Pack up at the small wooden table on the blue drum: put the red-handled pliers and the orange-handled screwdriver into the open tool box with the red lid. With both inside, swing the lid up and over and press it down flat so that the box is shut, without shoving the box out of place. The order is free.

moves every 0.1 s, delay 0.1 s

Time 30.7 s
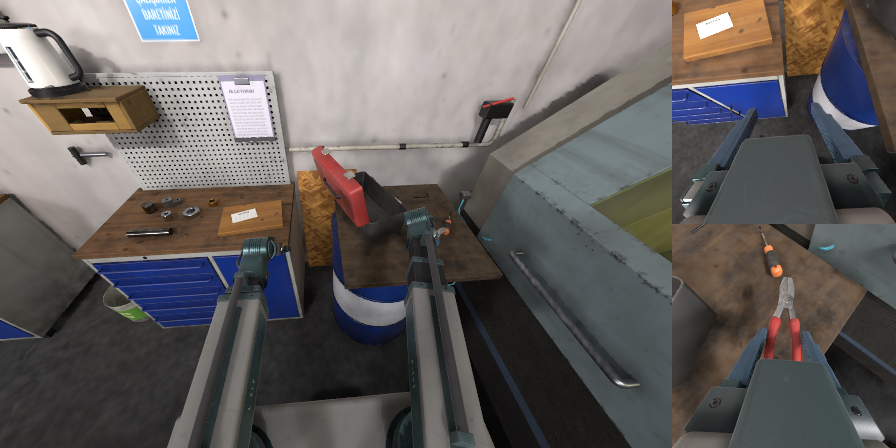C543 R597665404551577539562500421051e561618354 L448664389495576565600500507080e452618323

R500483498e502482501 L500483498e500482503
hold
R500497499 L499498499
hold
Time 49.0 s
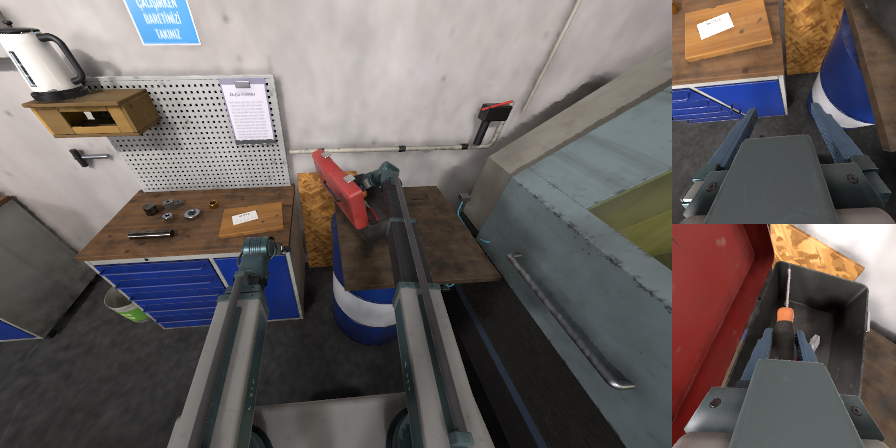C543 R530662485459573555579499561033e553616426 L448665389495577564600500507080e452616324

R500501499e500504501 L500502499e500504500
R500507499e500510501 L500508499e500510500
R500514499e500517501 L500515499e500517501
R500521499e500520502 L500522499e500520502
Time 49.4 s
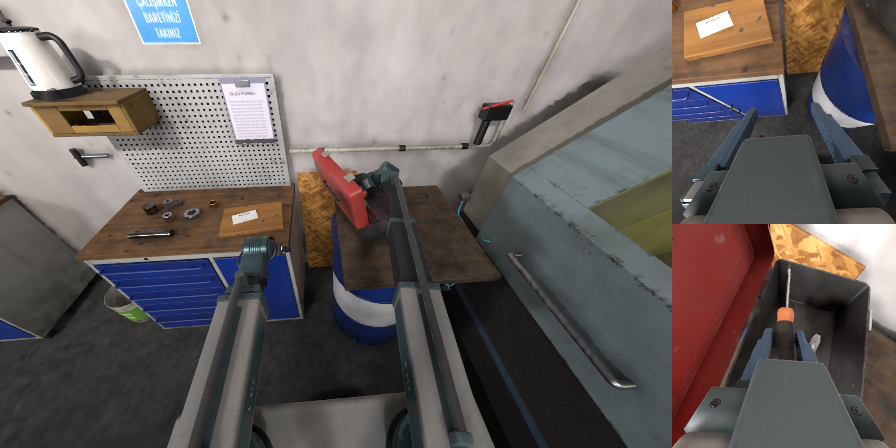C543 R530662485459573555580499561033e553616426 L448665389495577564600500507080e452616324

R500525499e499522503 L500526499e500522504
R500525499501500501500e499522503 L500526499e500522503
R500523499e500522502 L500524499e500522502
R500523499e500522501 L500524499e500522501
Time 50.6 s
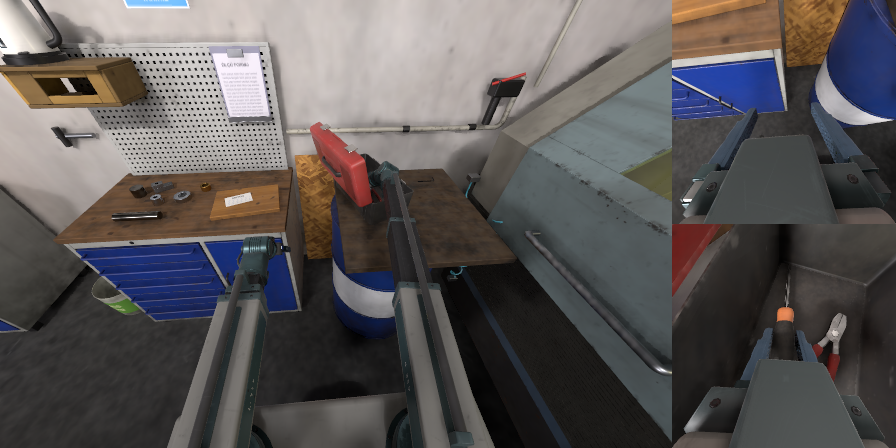C543 R530663485459573554580500561033e553617426 L447665389495577564600500507080e452617324

Re500502500
hold
hold
L500499499
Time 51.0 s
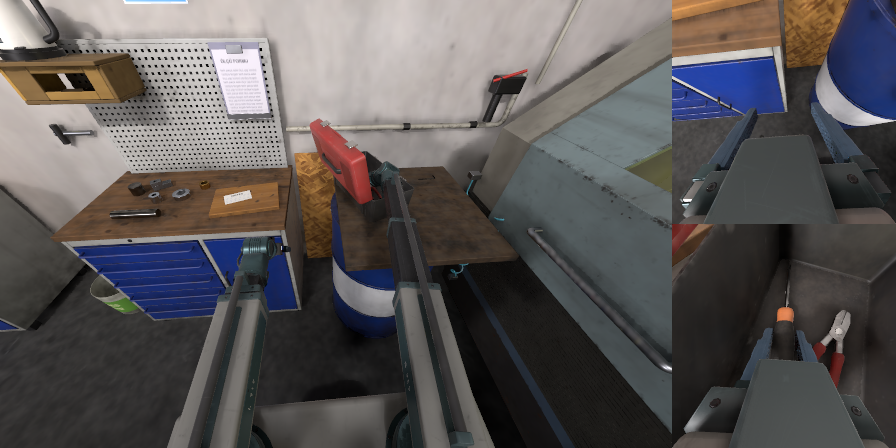C543 R530662485459573555580500561033e553616426 L448665389495577564600500507080e452616324

R500499499500500500514
hold
R500498499
hold
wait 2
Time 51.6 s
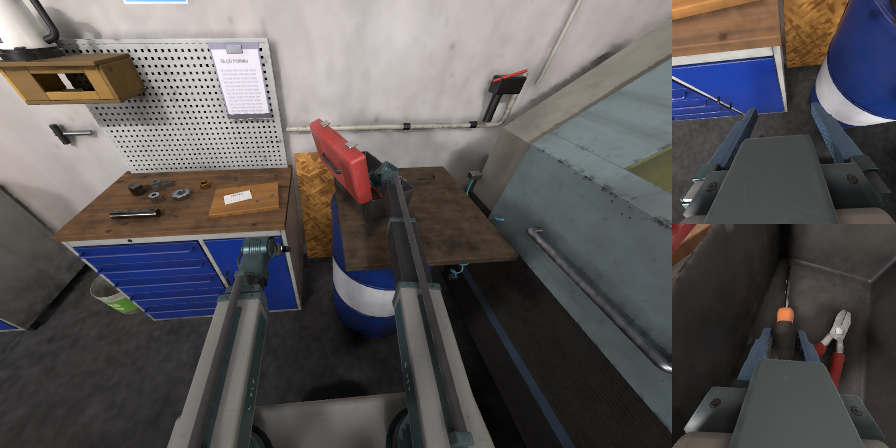C543 R530662485459573554580500561047e553616426 L448665389495577564600500507080e452616324

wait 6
R501497499 L500497499
R501492499e501495500 L500492499e500495500
R500484499e500487500 L500485499e500487500
R500476499e500481499 L500477499e500481499
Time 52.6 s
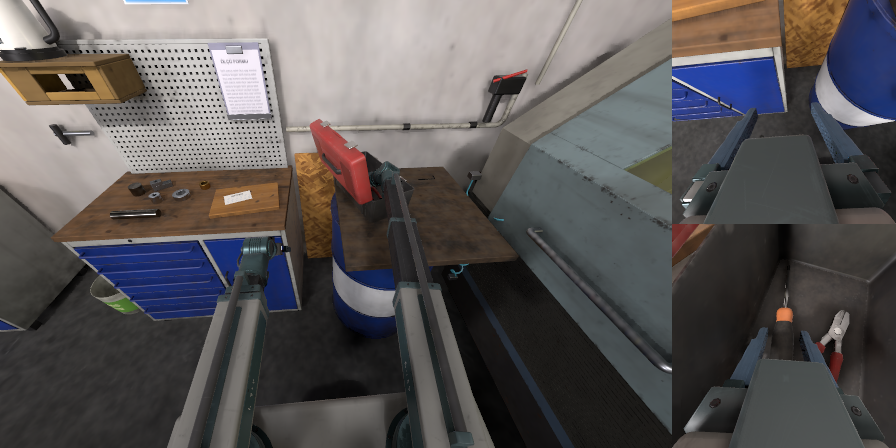C543 R531662485459573555580500561047e554615426 L448665389495577564600500507080e452615324

R500471499e501478498 L500471499e500478497
R500469499e502478497 L500469499e500478496
R500471499e501478499 L500472499e500478498
R500472499e500478500 L500473499e500478499
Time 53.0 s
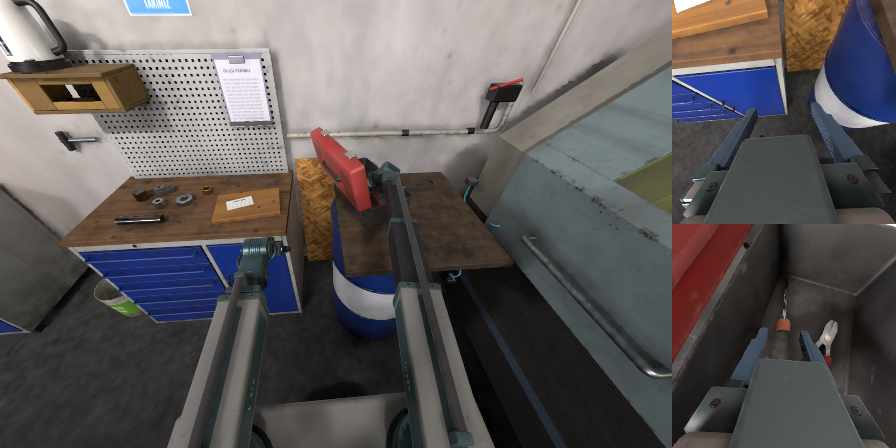C543 R531661485458572556580500561047e554615425 L448664389495575566600500507080e452615323

R500473499e500478500 L500473499e500478500
R500474499e500478501 L500474499e500478500
R500479499e498478503 L500479499e500478504
R500488499e498487503 L500488499e500487504
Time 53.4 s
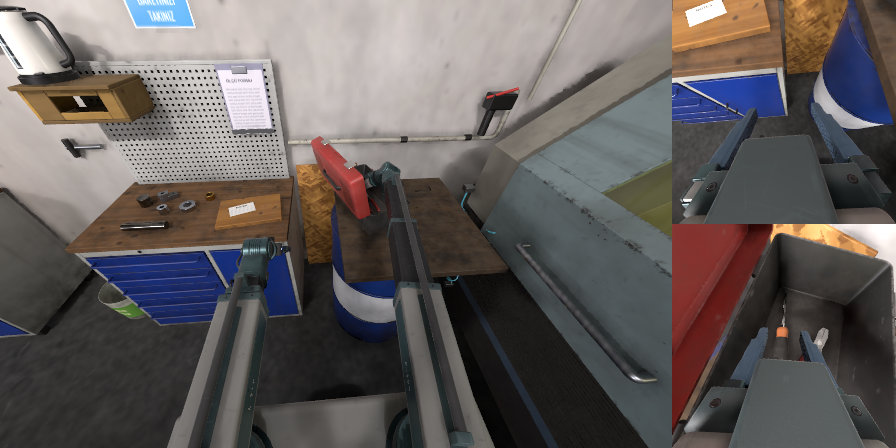C543 R531662485458572555580500561047e554615426 L448664389495576565600500507080e452615324

hold
hold
R510491482505500502510
R520482466510501503520
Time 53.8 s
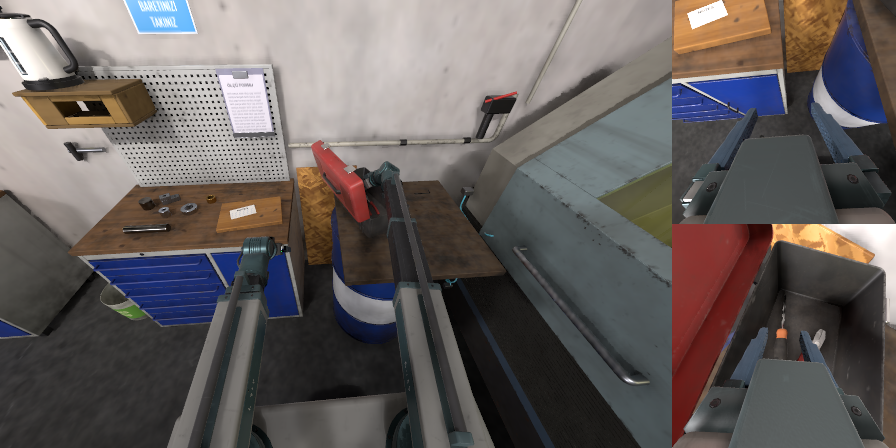C543 R531662485458572555579499561047e555616422 L448665389495577564600500507080e452616324

R525478458512501504500
R523478459512501503528
R523478460512501503500
R521477459513501503505
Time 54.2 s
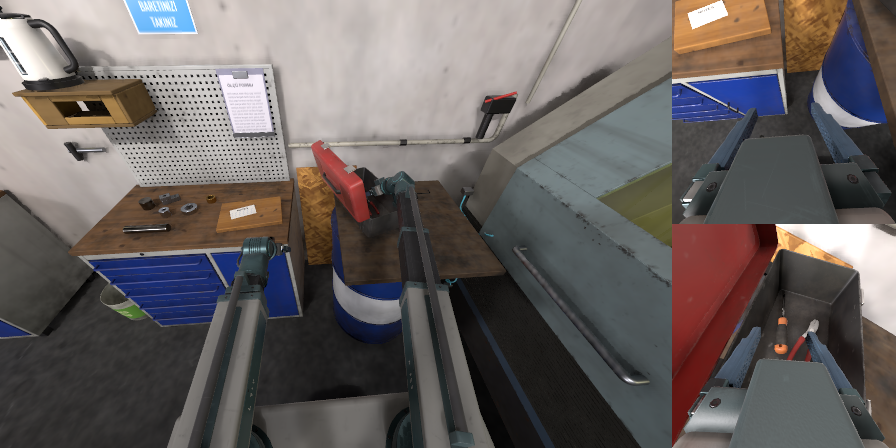C543 R541654467456559567581493559075e565616397 L448665389495577564600500507080e452616324

R519476459513502503500
R516475458513502502500
R512475456513502502500
R509474455513502502500
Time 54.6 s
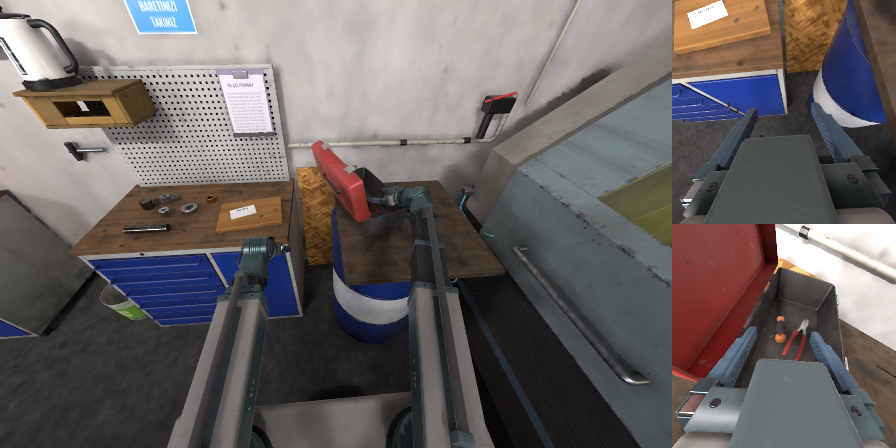C543 R549644449456544578582485555079e570616372 L448665389495577564600500507080e452616324

R503474455513502502500
R496475457512502501500
R485478461510502501500
R475482466508501501500
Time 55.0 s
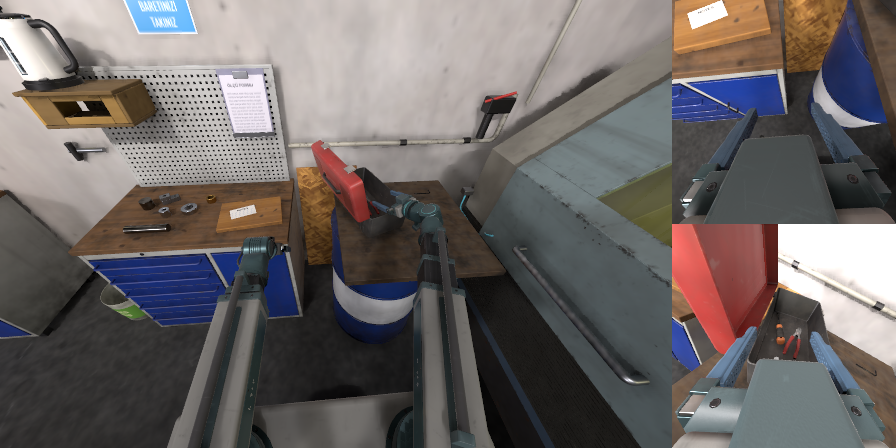C543 R549634430458528586584477548079e567616350 L448665389495577564600500507080e452616324

R466486472506500501500
R464490478504500502500
R464492482503500502500
R468493484
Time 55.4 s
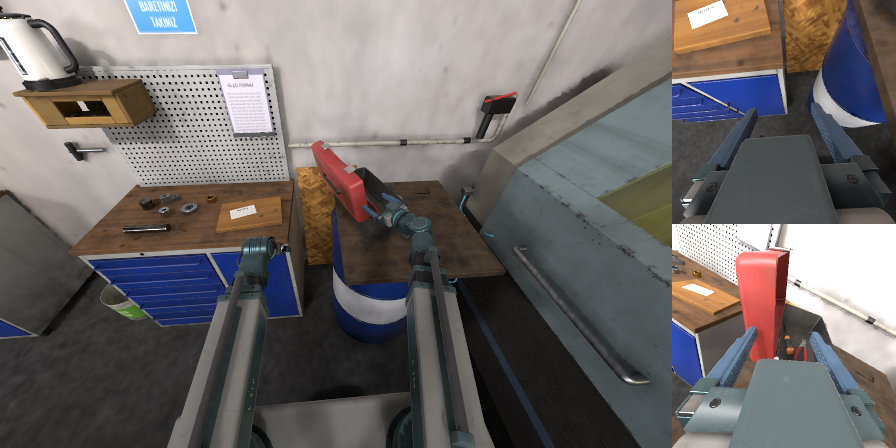C543 R535629419458520589585475546079e555616338 L448665389495577564600500507080e452616324

R481496489
R493497495
hold
R500498500500500500500
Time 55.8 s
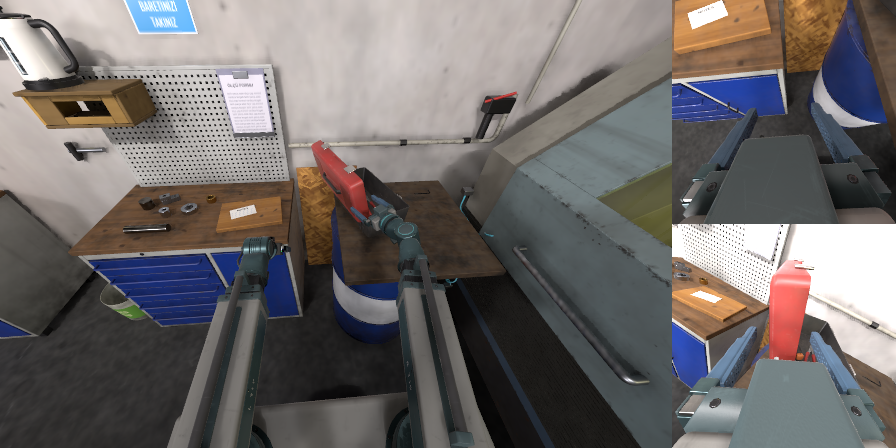C543 R528628416458519589585475545079e551616335 L448665389495577564600500507080e452616324

hold
R498497502501500500500
R490490515504500502500
R483483529506500504490
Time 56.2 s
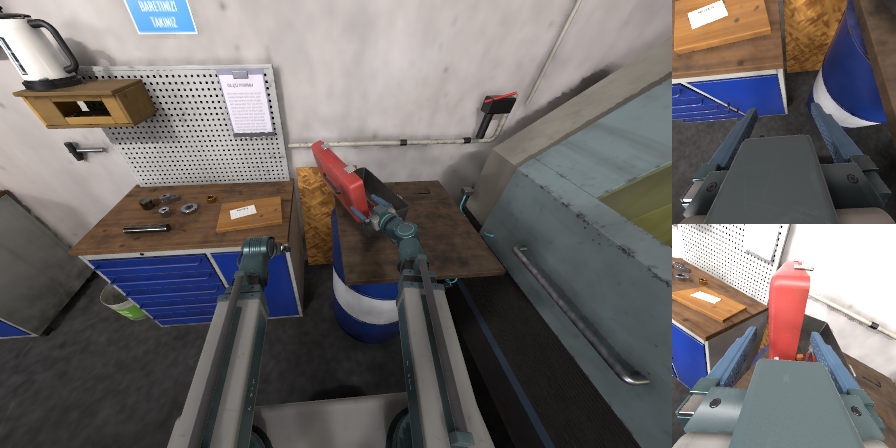C543 R527628417458518589586475545079e551616336 L448664389495577564600500507080e452616324

R491482530504500509500
R505483523501501514486
R516486515498501517500
R521490511496501518500
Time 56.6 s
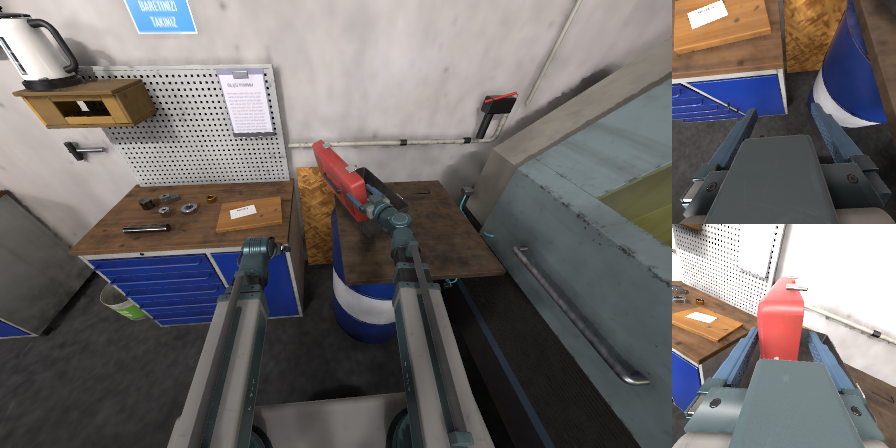C543 R525622428457508590589484543066e549616347 L448665389495577564600500507080e452616324

R523494510494501517500
R522497509493501517500
R521500507492501516500
R520502506491501516504
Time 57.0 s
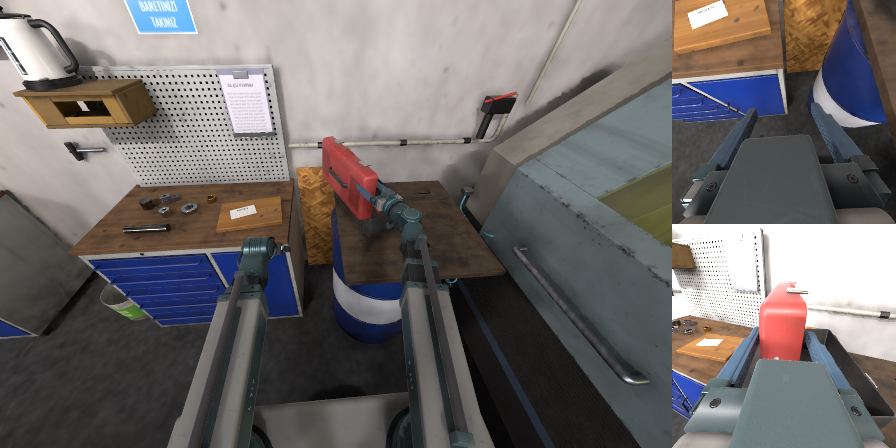C543 R534619433457504590590511542066e556616352 L448664389495577564600500507080e452616324

R519505506490502515500
R518507506489502514508
R517507506489501514500
R517507507489501514512
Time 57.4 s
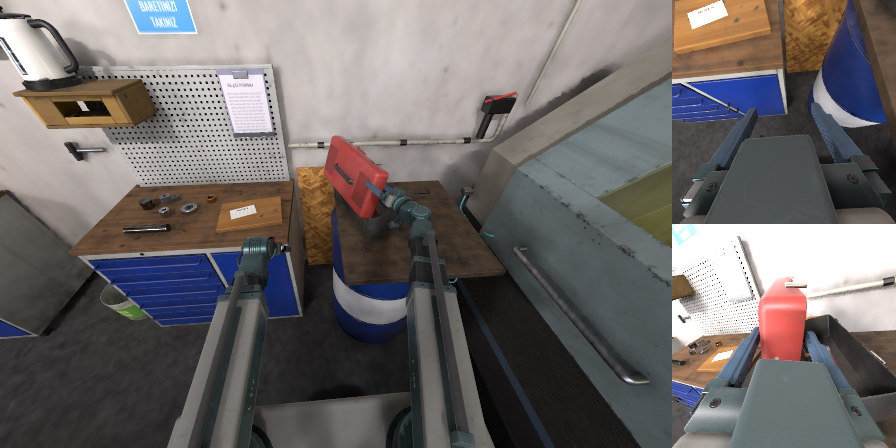C543 R542622436458508590585538537066e563616355 L448665389495577564600500507080e452616324

R518507507489502514500
R519507508489502515500
R520507509489503514500
R520508509489503514500
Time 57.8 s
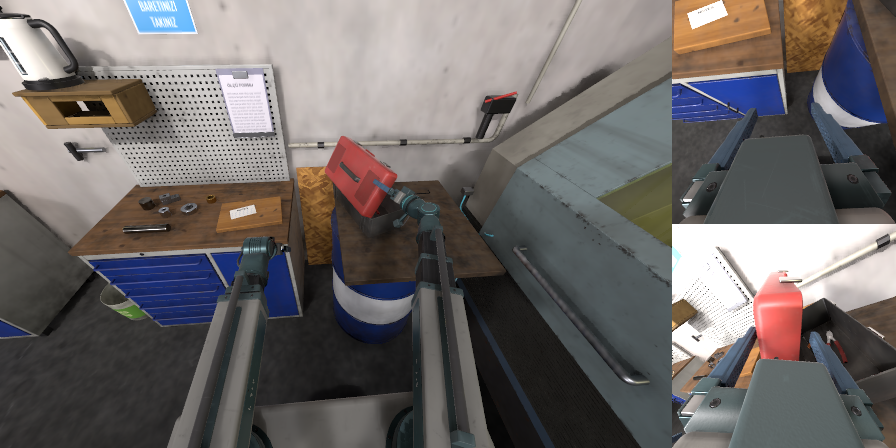C543 R550625440457514589575561526078e570616360 L448665389495577564600500507080e452616324

R520509509488503514500
R521510510488503513500
R520512510487503512500
R520514509487504511500
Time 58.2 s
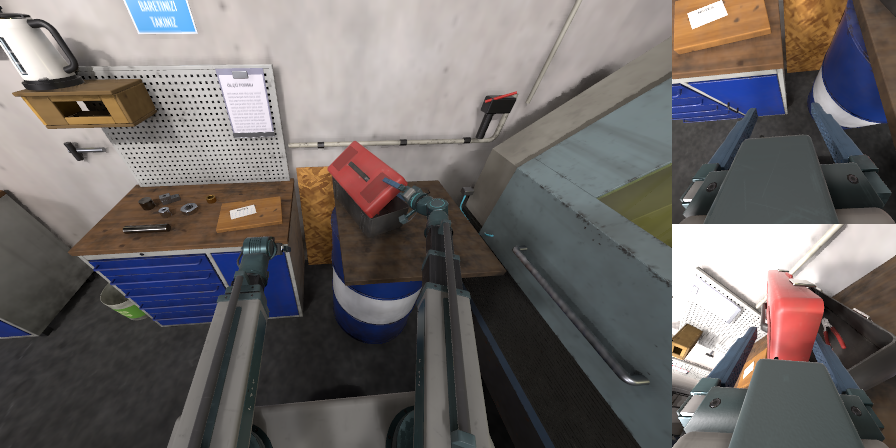C543 R560630445458522588559581508078e579616367 L448665389495577564600500507080e452616324

R518515508487505509500
R516515507487504508500
R513515506487504508500
R511515505488505507500
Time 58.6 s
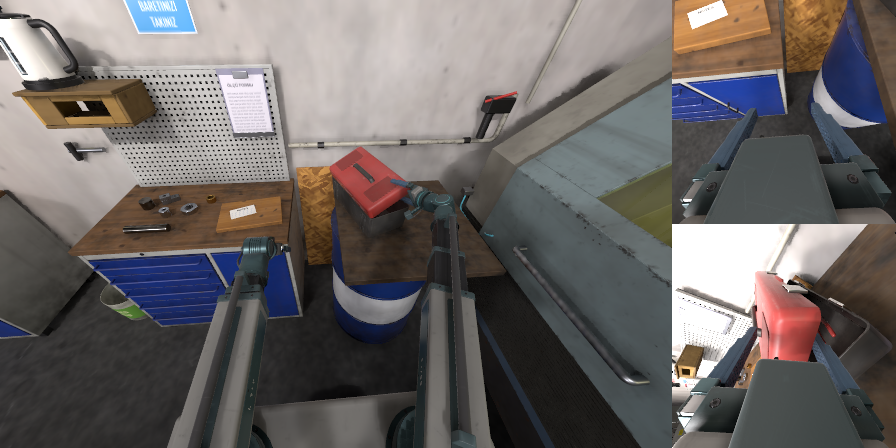C543 R567636449459532586547587490078e583616371 L448665389495577564600500507080e452616324

R508514504489504505500
R507512502490504505500
R507510499491504504500
R507507496493504504500
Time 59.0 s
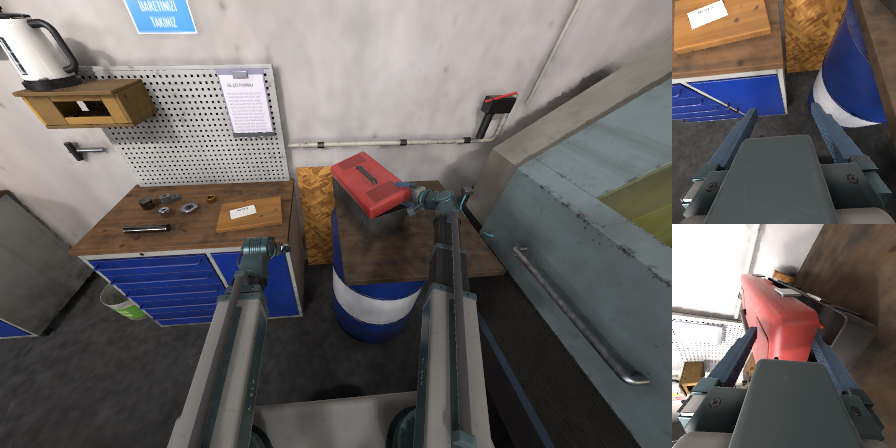C543 R571643451461542582537589472078e586616376 L448665389495577564600500507080e452616324

R508505492494504504500
R509504488495503504500
R508505487494503503500
R506508489494503502500
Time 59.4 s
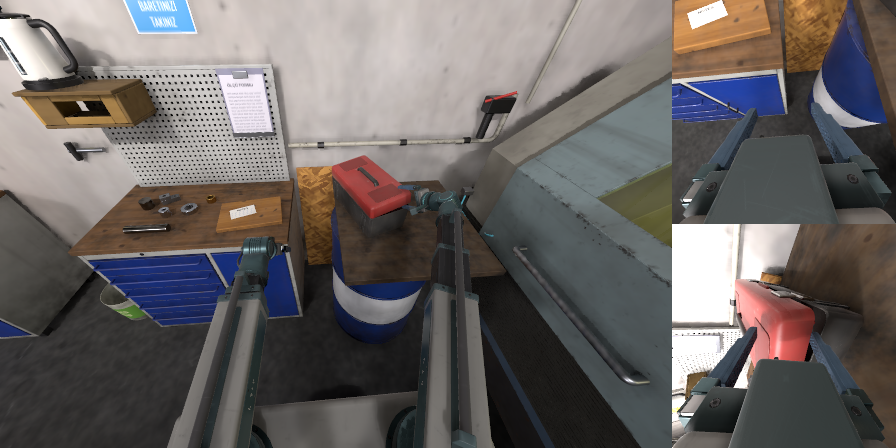C543 R575647448462548579528587461078e589616374 L448665389495577564600500507080e452616324

R503509492493502500500
R500510496494501499500
R499509498494501499500
R499508498494501500500
